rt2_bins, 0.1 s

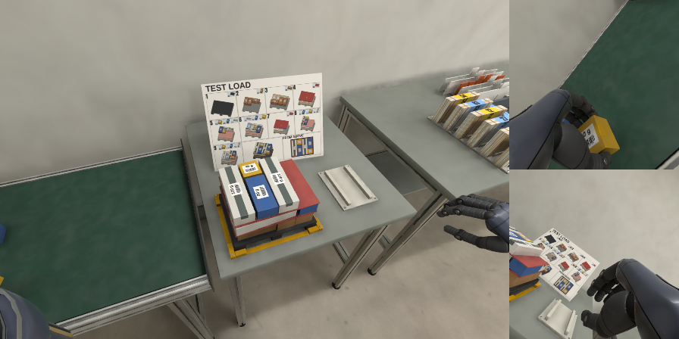R 424 -359 205, 56 44 -70, 55 43 71, 21, tips 15 28 124, 21 65 126, 4 64 125, -13 65 122, -27 67 110. L 199 567 142, -3 12 -99, -96 -27 0, 50, tips 15 -13 124, 21 -77 125, 4 -78 125, -12 -78 122, -27 -73 109. Base. Camera 111 10 643, 68 9 -73, 12 -99 0

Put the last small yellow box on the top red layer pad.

0 128 128 128 128 128 128 198 128 128 128 128 128 128 128 128 128 128 128 128 128 128 128 137 112 131 128 128 128 164 128 127 128 128 128 128 128 128 128 128 128 128 128 128 128 128 128 128
